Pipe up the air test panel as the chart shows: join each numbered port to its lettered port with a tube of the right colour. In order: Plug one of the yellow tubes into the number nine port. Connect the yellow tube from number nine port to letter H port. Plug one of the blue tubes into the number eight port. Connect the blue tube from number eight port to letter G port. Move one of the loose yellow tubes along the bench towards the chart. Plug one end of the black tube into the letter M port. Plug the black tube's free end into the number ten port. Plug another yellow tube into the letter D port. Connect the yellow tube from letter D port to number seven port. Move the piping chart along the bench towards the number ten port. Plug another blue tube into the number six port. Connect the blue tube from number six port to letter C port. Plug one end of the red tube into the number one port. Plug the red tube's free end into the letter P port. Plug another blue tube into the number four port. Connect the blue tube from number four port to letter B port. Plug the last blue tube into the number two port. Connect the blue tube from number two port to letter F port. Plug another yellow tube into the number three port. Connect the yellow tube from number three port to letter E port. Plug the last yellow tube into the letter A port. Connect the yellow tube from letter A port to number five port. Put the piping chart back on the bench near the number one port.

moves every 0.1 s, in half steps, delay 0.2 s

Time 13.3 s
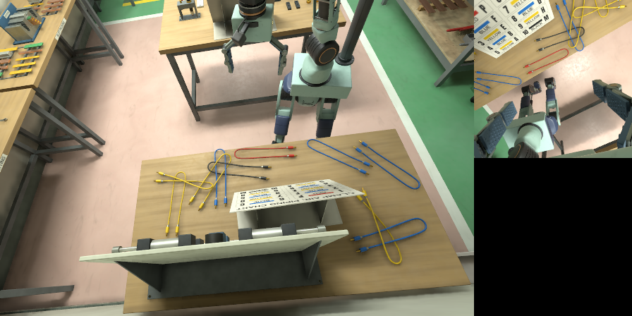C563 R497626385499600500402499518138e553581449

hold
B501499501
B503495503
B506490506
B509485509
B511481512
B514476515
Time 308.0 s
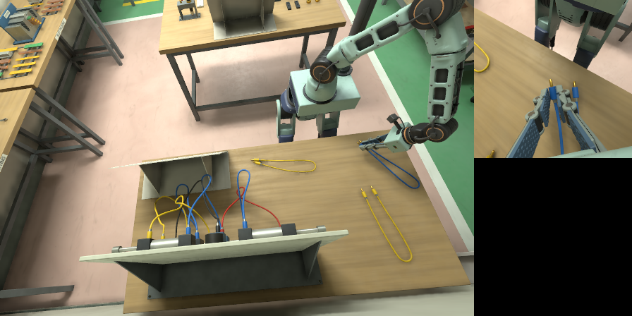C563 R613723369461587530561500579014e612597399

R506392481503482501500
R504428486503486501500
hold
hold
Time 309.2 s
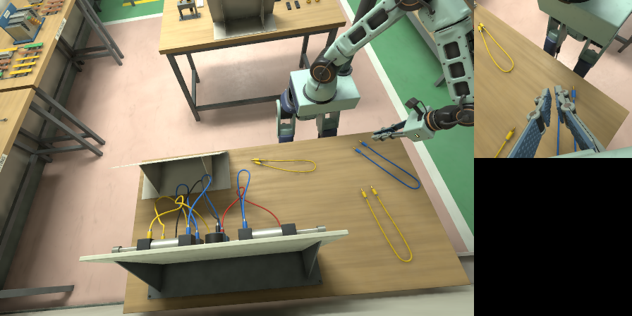C563 R613700365460586531555496584017e603590405

R493568515497522503500
R494564513495518504500
R496556508492510503500
R499546504492506503500
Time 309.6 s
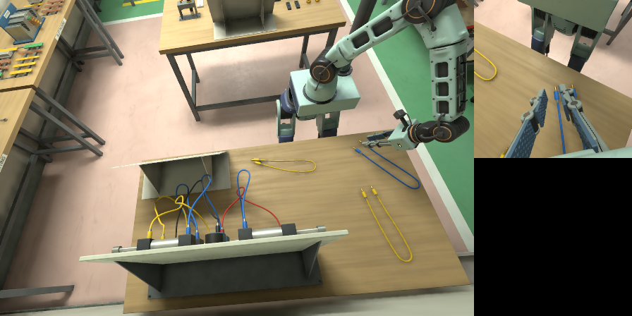C563 R611715368466586538568495573026e608595399

R501534502495504504500
R500520500
R500506500
hold
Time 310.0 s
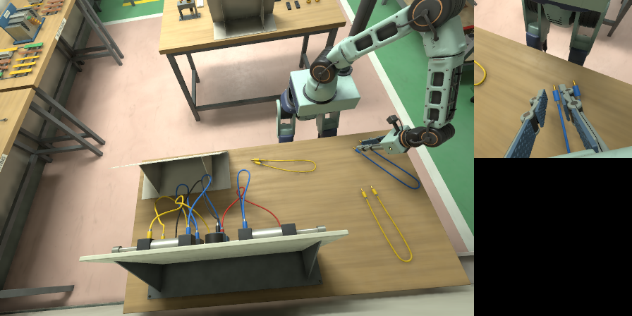C563 R611726369466587537573500569026e612599396

hold
R502516499
R503530501
R503536501e523520492
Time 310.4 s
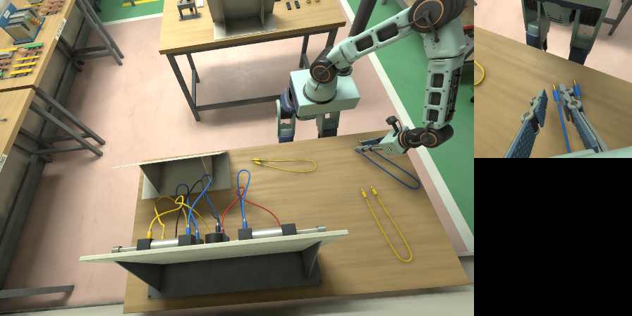C563 R611726369466587536573500569026e613599396

R500534500e529522498
R500528500e523518499
R500520500
R500510500
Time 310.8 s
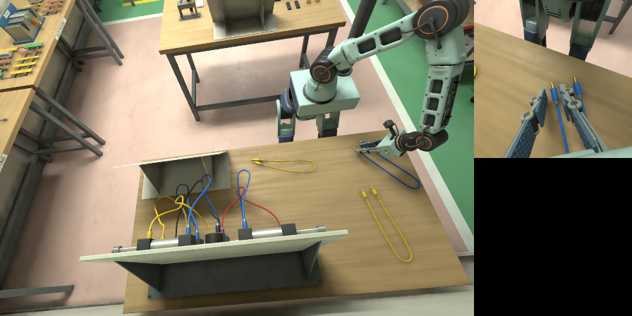C563 R611733369466587536573500569026e618604394

R500504500
hold
R500500500
R500500500500500500474
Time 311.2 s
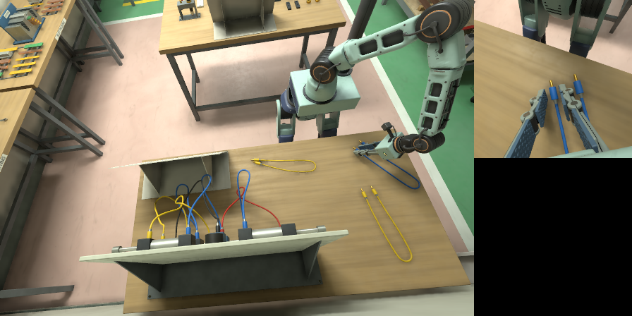C563 R611736369466587536573500569026e619605393

hold
hold
hold
hold
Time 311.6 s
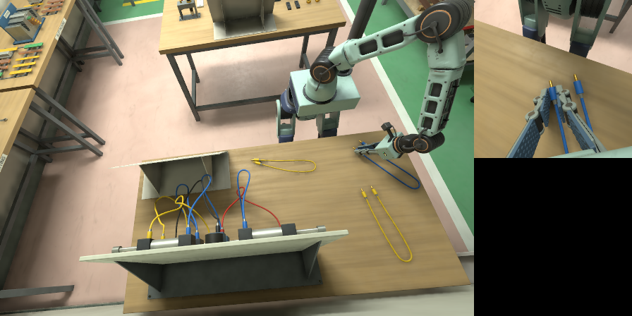C563 R611736369466587536573500569014e619606393

hold
R500494500
R502472499
R501446497500498500500
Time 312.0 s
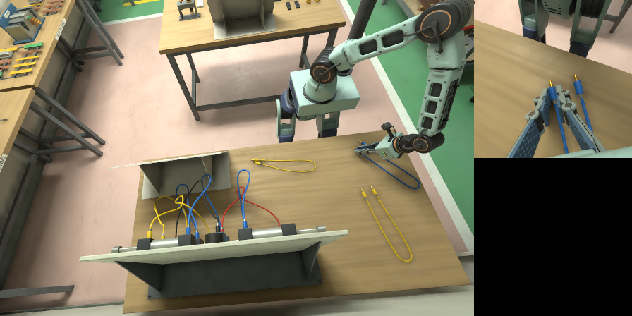C563 R611736369466587536573500569013e619606393

R501422497500496500500
R502404493500494500500
R503396490502490499500
R504392488503484501500
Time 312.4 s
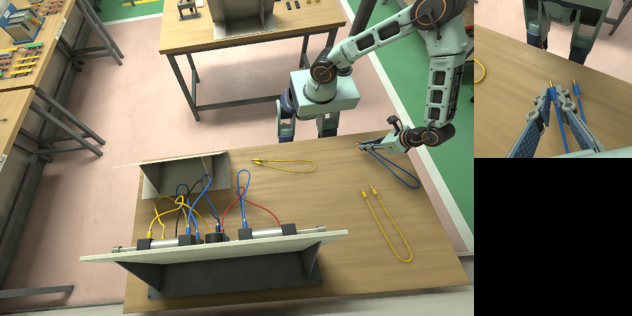C563 R612723368466587535571500570013e615600398

R507392483503480501500
R507394478504476501500
R508394474505472502500
R511396471505468502500
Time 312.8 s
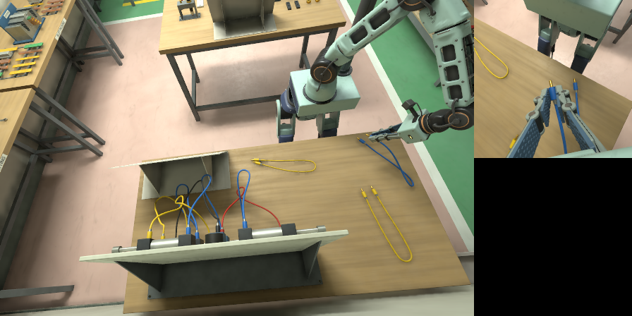C563 R613699365462587531562499578013e605591407

R513402470504464501500
R512410468504462501500
R512418468504460501500
R512428466505462502500
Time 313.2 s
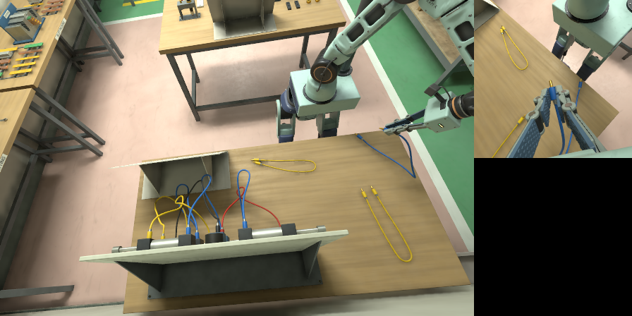C563 R615677359455586523541497591013e600588411

R510434467503462503500
R509438465503460501500
R507442466503460501500
R507446464503462501500
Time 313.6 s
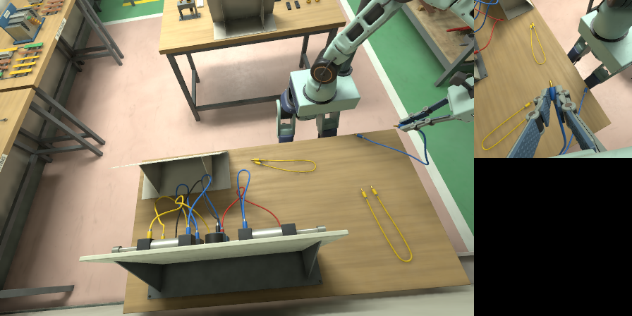C563 R617662352450586512513494599013e599587412

R505450465503462501500
R502454463502462499500
R500458462502462499500
R499462460502462499500
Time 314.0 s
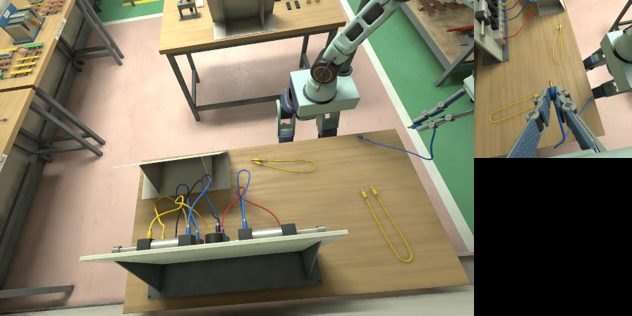C563 R619650345448585498484492598013e598587412

R498466458500462500500
R496470457500462500500
R493472456500462500500
R493476454502462499500
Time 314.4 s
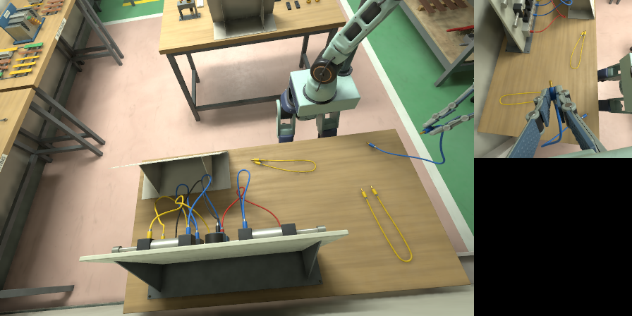C563 R618642336450585484457491590013e596586413

R493480454501462497500
R490482453499462498500
R486484452499462498500
R485488450501462497500
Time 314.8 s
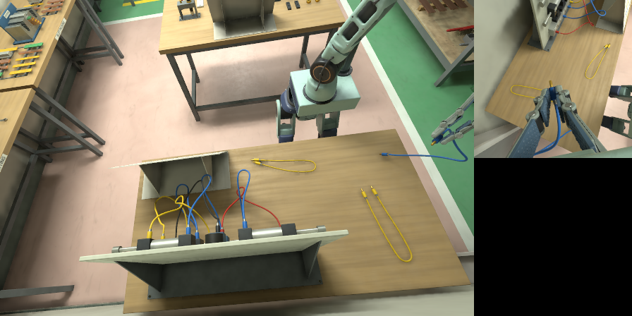C563 R617637326457586472433491574013e592585413

R484492448501462497500
R484494446501462497500
R480498448501462497500
R476500447501462497500
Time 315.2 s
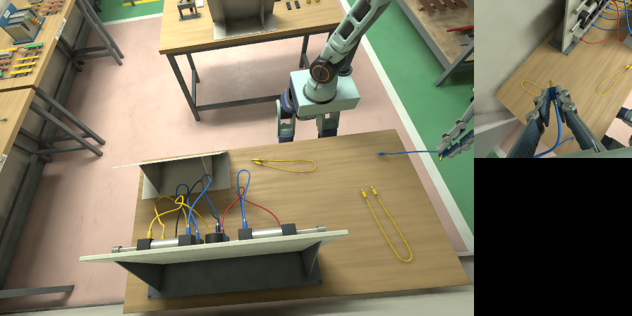C563 R613634315468587462415491552013e588583414

R467502448502462499500
R460506450502462499500
R448512452504462499500
R433518453504462501500
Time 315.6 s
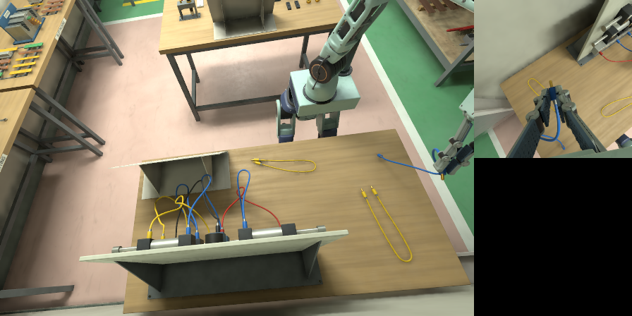C563 R607635303480588457404491526013e584583412

R419526460503466501500
R407534470503472503500
R402540487501480504500
R398546499502488506500
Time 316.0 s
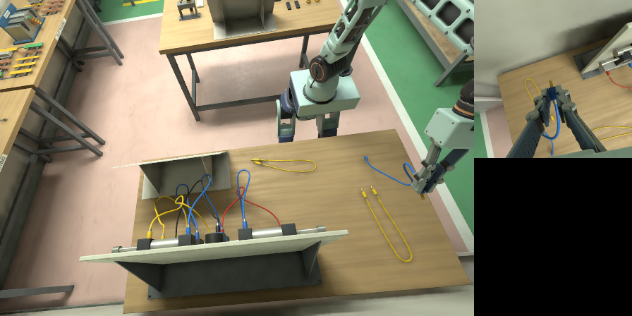C563 R592640294491589455401490500013e579583411

R400546509502494506500
R403548512
R406552511501500504500
R405556512500500506500
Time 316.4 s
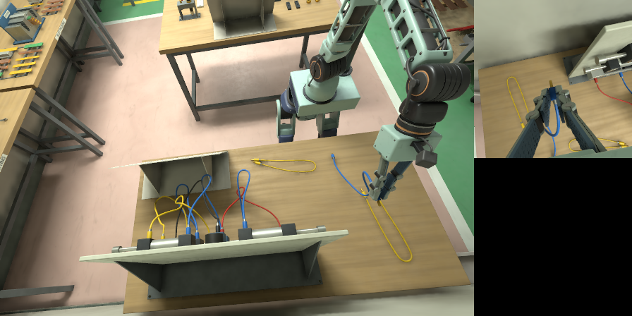C563 R570649294492589456401487491013e574582412

R408558510499498504500
R412560507499498504500
R411568505
R417572503499498503500
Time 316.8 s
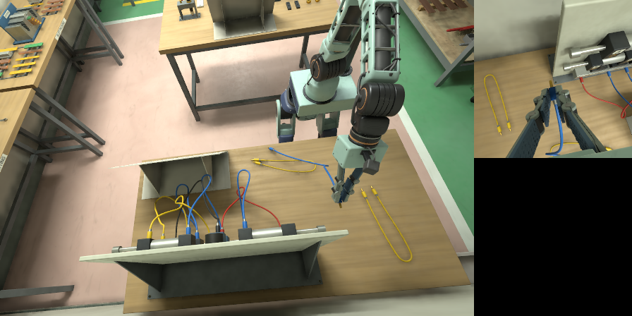C563 R550662296490589455402484490013e571582412

R420574502496498501500
R425578498496498501500
R429582497496498501500
R434584493496498501500e473520446
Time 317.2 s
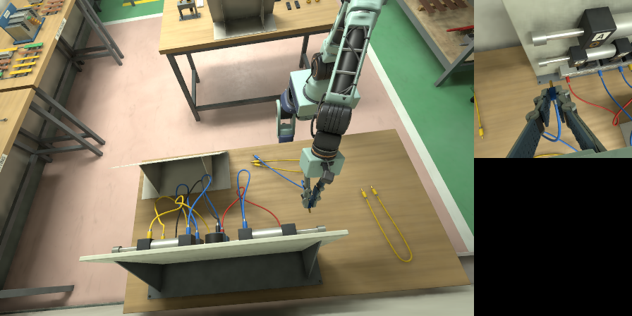C563 R532678296490588454402483489013e568583406

R436586492496498501500e464526445
R439588489496498501500e454530446
R444586485495500504500
R450584483496502506500
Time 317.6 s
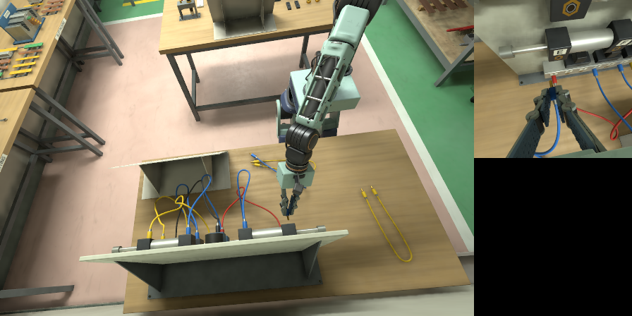C563 R517697294490587452403482487013e562588394

R458578483496502506500
R468568481496502506500
R477552482496504506500
R486542484498504507500
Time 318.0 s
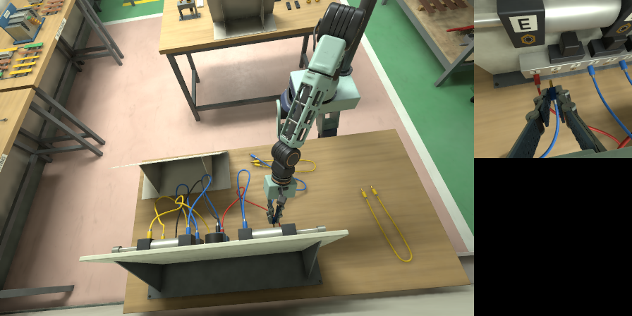C563 R506715291486585450403478489013e550596384

R492522490
R499506496499500503500
hold
hold
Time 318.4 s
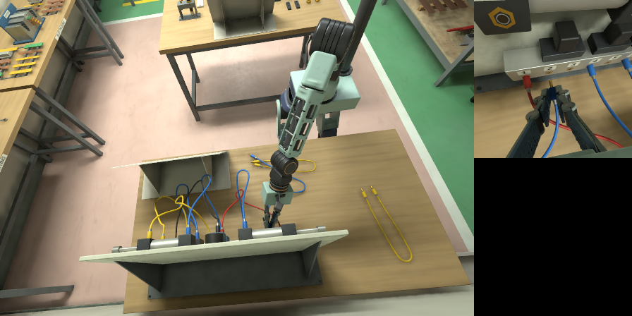C563 R503722288482584449404474491013e545601378

hold
hold
hold
hold
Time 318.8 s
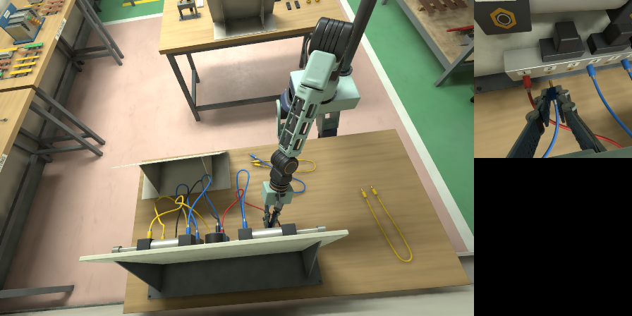C563 R503722288482584449404474491013e545601379

hold
hold
hold
hold
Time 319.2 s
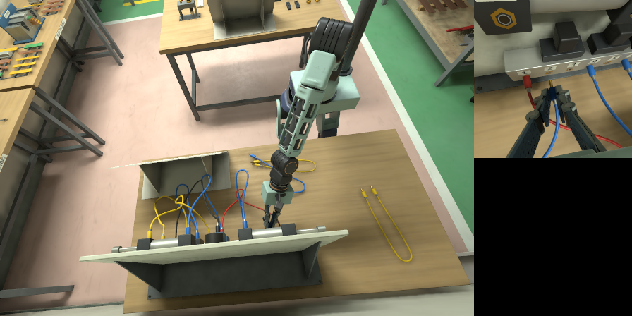C563 R503722288482584449404474491013e545601379

hold
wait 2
R500502487
R499504477
R499504477
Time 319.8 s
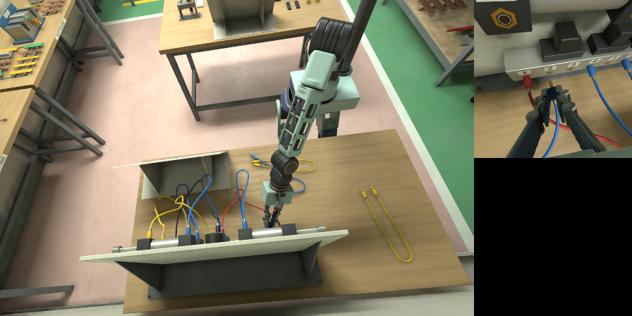C563 R503722288482584449404474491013e545601379

R501500485
R501498489
R501500489
R502500482
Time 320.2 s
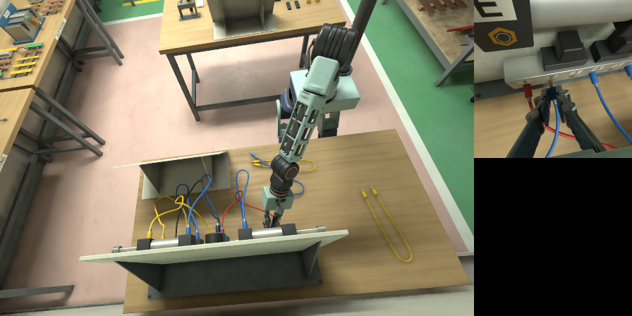C563 R504722284482584449404474491013e547603376

R502498476
R504496469
R505494466
R506494468
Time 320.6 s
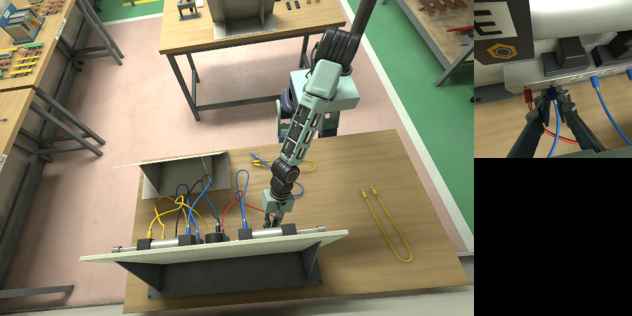C563 R504722282482585450404474491013e548604373

R503496478
R502498487
R499502498
R500502500
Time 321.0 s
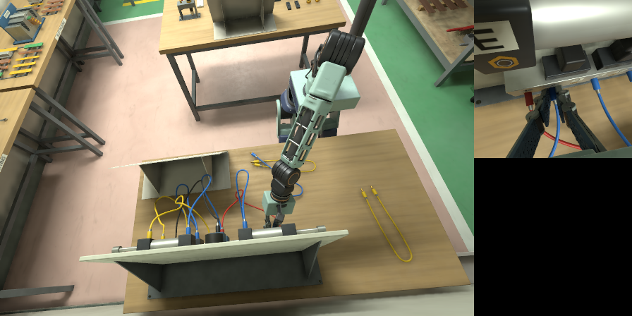C563 R504722281482585450404474492013e551606371

R501502502
hold
hold
hold
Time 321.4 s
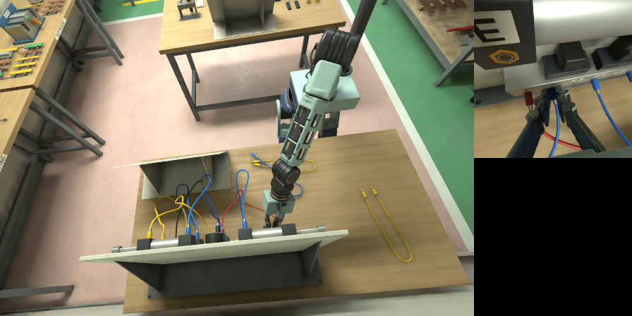C563 R504722281482584448404474492013e548605373

R501500502500500500510
R501500502500500500506
hold
hold
hold
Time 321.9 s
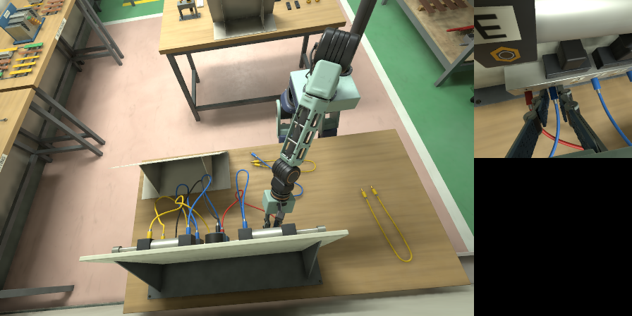C563 R504722281482584448404474492019e548604373

R501500502
R501500504
hold
hold
hold
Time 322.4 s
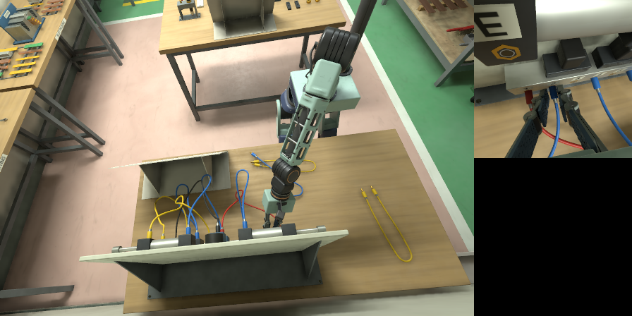C563 R504722281482584448404474492019e548604374

R500500500500500500481
hold
hold
hold
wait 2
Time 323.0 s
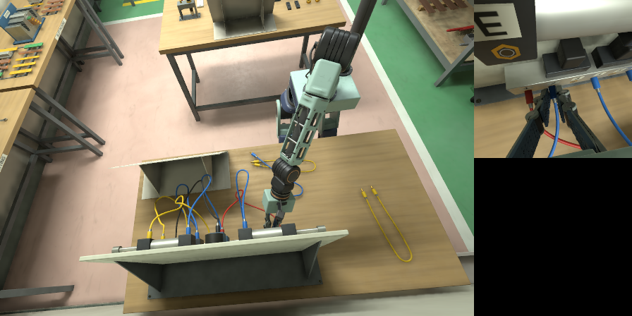C563 R504722281482584448404474492013e548604374

hold
R501498497
R501496489
R503494478
R505492473
hold
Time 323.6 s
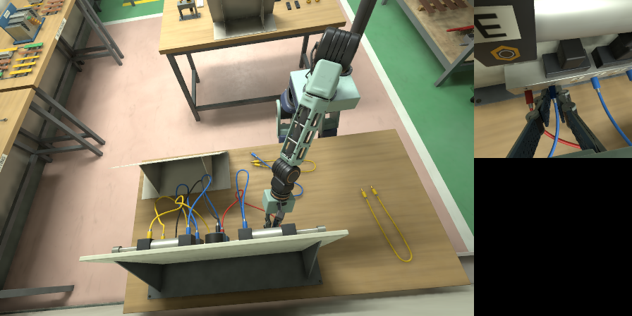C563 R504722281482584449404474492013e549604373

R504494482494498500500
R502498493
R500500500
R501500502
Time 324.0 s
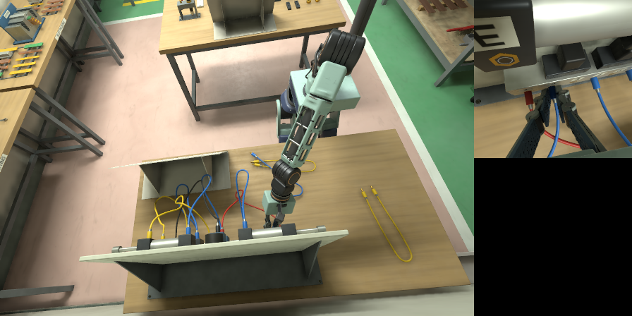C563 R504722281481585451404474492013e550605372

R501500502
hold
hold
R501500502500500500517
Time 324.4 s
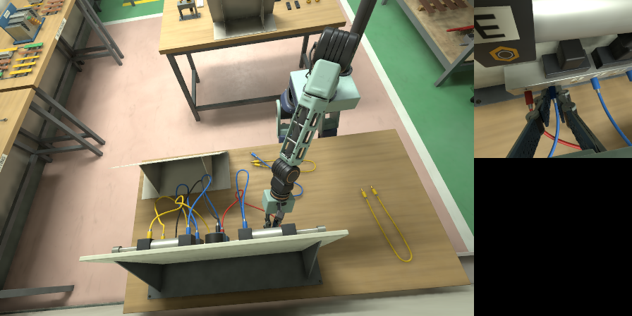C563 R504722281482584448404474492013e547604374

hold
hold
hold
hold
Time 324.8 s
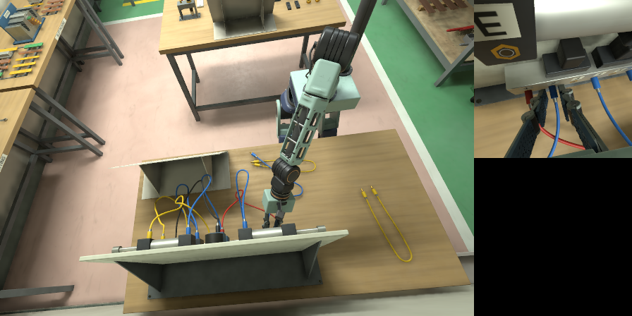C563 R504722281482584448404474492029e547604374

hold
R504490507
R510472518
R519450530501502497500
R526436540501506497500
